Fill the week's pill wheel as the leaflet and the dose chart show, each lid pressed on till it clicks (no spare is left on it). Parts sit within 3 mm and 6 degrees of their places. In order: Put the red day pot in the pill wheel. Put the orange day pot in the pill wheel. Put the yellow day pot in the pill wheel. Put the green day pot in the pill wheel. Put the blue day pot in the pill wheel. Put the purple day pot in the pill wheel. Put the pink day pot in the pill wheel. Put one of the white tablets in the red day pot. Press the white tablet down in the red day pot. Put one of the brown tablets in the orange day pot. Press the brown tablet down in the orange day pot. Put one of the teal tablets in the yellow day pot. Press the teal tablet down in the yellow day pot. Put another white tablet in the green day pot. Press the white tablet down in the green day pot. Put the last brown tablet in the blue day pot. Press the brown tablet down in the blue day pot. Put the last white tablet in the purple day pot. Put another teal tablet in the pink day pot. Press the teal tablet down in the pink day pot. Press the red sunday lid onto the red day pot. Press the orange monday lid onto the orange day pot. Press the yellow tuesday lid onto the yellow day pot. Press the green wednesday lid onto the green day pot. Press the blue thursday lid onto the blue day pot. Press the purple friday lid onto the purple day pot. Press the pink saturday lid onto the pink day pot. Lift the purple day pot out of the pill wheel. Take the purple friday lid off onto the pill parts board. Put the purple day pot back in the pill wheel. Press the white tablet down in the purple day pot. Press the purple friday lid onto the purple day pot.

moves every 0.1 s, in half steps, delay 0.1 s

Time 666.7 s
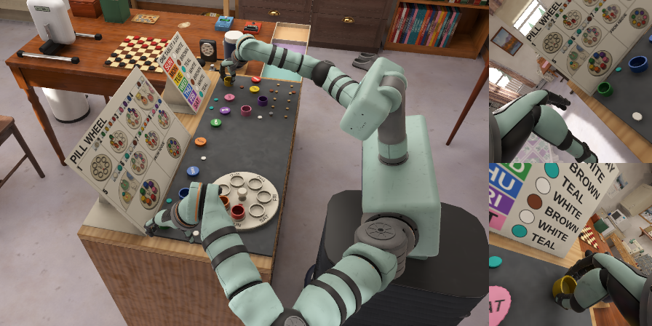C546 R485706573500600500429500570030t513519604i518560605m503562605e573679542 L457688377500600500596500473081t513510603i518411604m503411605e519657308

R503462445500494500500t499508498i499495499m500496499
R501468428500492500500t499507499i499497499
R501476412500490500500t499506499
R500482399500488500500t500508499i500496499
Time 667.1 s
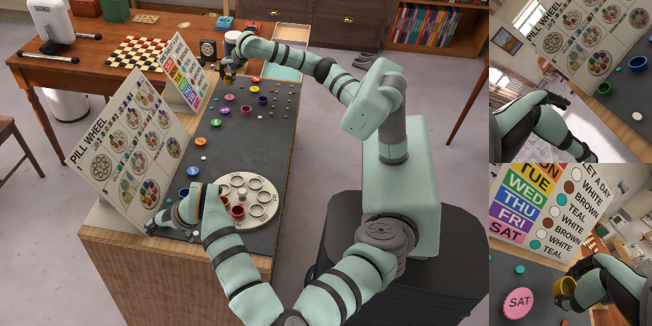C546 R485699562500600500426500567031t512517604i518560605m503562605e574676543 L457688377500600500596500473081t513510603i518411604m503411605e519657308

R502490393498488500500t501514497i500493499m500494499
R502494389498488500500t501518496i500491498m501493498
R501496389498488500500
R501496389498488500500i499491498m501492498
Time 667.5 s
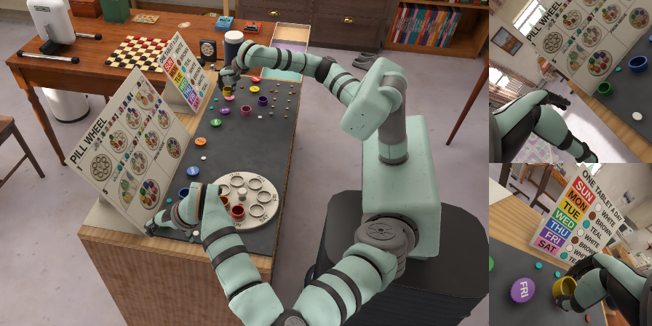C546 R485697539500600501420499560031t512518604i518560605m503561605e573676542 L457688377500600500596500473081t513510603i518411604m503411605e519657308

R501496389498486500500t501516496
R500496391498486500500t501515497i499492498m500493498
R500496391498488500500t501514497
R501496389498488500500i500493499
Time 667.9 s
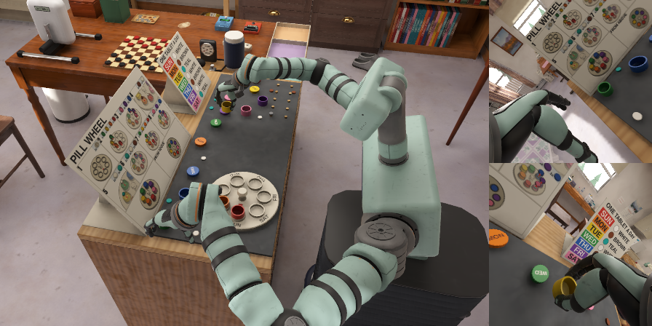C546 R485697515500600501415500552030t512518604i518560605m504561606e566676539 L457688377500600500596500473081t513510603i518411604m503411605e519657308

R501496389498486500500t501513497
R502496391498486500500m500494498
R502496391500488500500t501512498i500494499e441504457
R502496391500488500500t501511498
